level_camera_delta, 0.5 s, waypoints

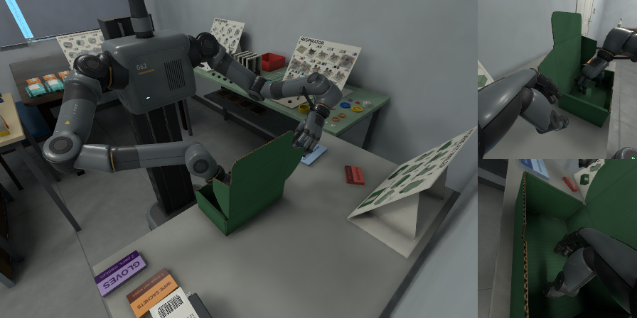R -38 637 571, -5 100 -2, 99 6 9, 69, tips 16 4 124, 27 86 125, 6 92 124, -16 89 121. L 169 512 712, -60 80 -5, 3 9 100, 35, tips 17 -21 124, 26 -72 124, 6 -73 125, -15 -73 121. Base. Camera 1458, -2 62 78, 100 4 0

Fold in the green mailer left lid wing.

R496514499501500505504t500501500i500502501m500505501r500499500 L530500485498466525499t500501500i500499501m500499500r500500500 B500500500
